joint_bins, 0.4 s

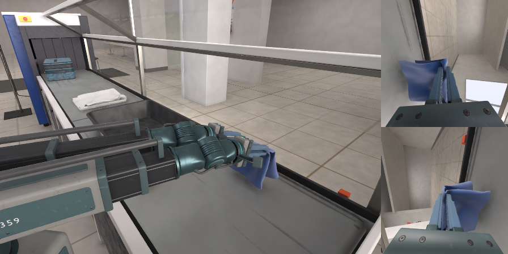R joints 57 55 50 30 -21 -123, 481 -759 167, 66 -69 -31, -22 22 -95, 8. L joints -62 171 201 -40 -24 -47, 564 -679 167, 66 -69 -31, 22 -22 95, 8. Torso joints 503. Camera -139 -611 529, 90 13 -42, 13 -99 -1

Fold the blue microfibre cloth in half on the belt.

129 126 126 123 124 132 22 128 127 127 136 124 121 21 128
